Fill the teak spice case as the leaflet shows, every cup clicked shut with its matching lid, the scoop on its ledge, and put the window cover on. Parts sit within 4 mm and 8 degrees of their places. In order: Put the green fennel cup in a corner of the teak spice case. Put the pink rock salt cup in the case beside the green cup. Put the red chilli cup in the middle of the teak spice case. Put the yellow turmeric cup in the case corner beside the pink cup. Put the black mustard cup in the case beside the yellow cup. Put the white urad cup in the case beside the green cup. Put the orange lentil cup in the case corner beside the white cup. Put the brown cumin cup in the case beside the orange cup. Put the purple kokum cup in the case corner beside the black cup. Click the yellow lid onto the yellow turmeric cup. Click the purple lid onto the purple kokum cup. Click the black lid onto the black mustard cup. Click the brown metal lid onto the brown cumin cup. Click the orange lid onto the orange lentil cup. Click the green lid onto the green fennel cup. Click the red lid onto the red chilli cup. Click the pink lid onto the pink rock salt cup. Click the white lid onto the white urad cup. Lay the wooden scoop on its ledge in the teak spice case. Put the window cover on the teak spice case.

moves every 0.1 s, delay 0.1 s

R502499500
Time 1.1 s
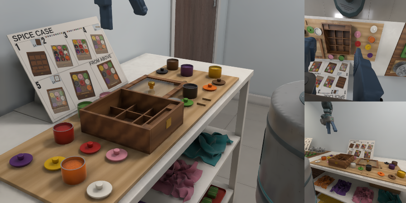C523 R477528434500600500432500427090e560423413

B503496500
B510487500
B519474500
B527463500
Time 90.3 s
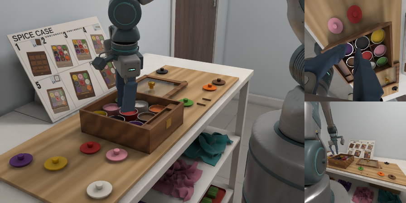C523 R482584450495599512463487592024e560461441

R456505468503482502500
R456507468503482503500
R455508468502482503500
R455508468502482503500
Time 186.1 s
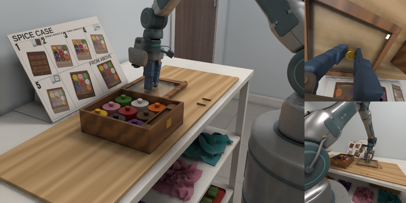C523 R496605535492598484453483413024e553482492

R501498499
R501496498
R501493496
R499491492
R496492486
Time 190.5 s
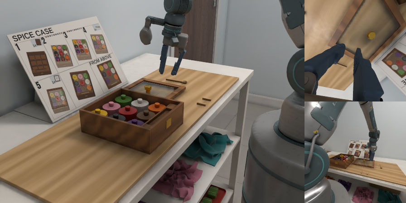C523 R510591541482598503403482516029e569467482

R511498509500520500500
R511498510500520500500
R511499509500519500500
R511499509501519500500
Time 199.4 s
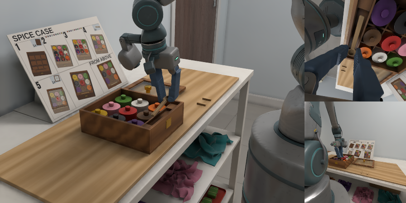C523 R509585465518597516414507551020e568458445

hold
R501506500
R501513500499501500500
R501515500
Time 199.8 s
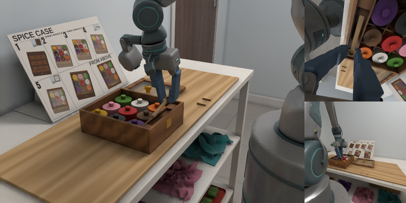C523 R509587465518597516414507551020e567458445

R501511500500500501500
R502507500
R502503500500500501514
R501501500500500500504
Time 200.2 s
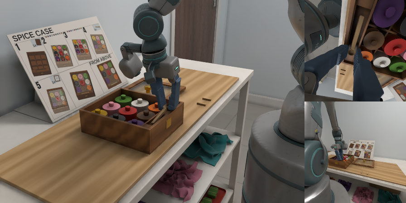C523 R509592465517597515415507551020e563460446

hold
R501499500500500500500
hold
hold
hold
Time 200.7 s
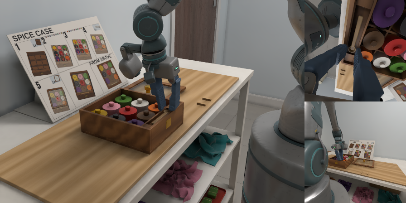C523 R509592465517597515415507552024e563460446

hold
R501487501500500501500
R500476505500500502514
R496472520499500504500
R492478537499500506500
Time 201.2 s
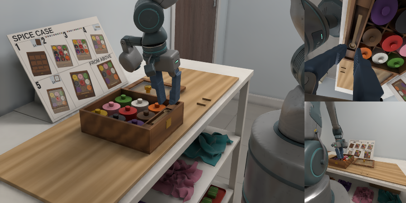C523 R509587466516598515415506552024e567459446

R488488550499500507500
R487497553499500507500
R486503554499500506500
R486504554500500507500
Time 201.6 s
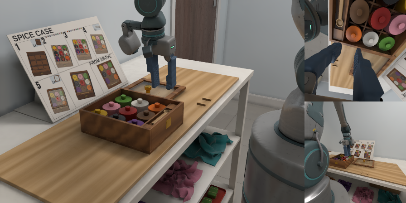C523 R503582487507599512414499552038e569458452

R487503554500500507500
R488503554500500508500
R488503554500500507500
R488504554500499507500
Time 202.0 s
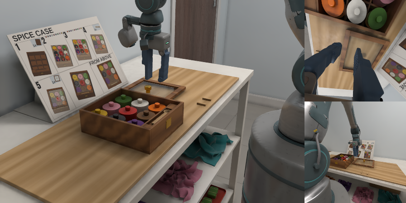C523 R498584509497599510415492552038e565462462

R487509552500499507500
R489515547500499507500
R493518531500500506500
R497517515500500504500
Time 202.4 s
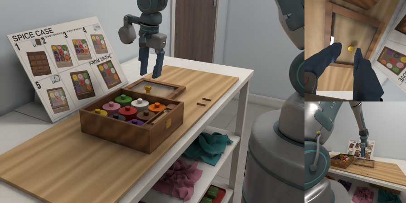C523 R492589529488599509415485551038e561467474

R500511504
R500506501501500501500
hold
hold
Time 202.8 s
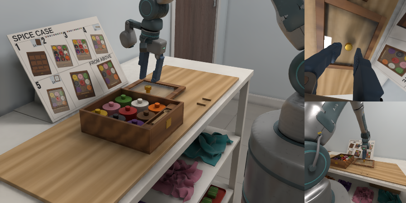C523 R492593531486599509416483551038e559470477

hold
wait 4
R500499498
hold
hold
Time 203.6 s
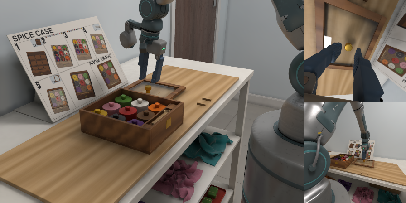C523 R492593531486599509416483551038e558470477

hold
R501511500
R501522500
R501527500
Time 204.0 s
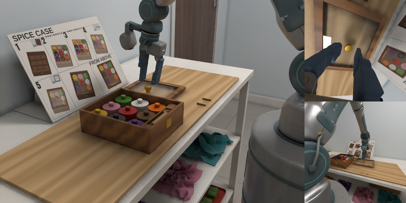C523 R492594531486598509416483551038e558471478

R501521500
R501513500
R501507500
hold
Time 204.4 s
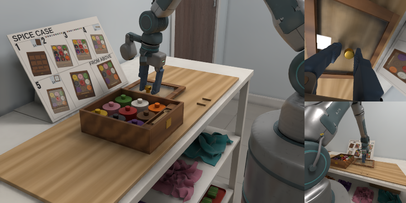C523 R492604531486599509416483551038e554475481

R501501499500500500472
hold
hold
hold
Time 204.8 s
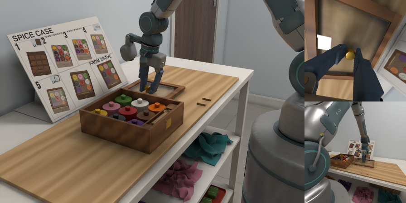C523 R492605531486599509416483551024e554475481

hold
R500497500
R500494499
R501483499
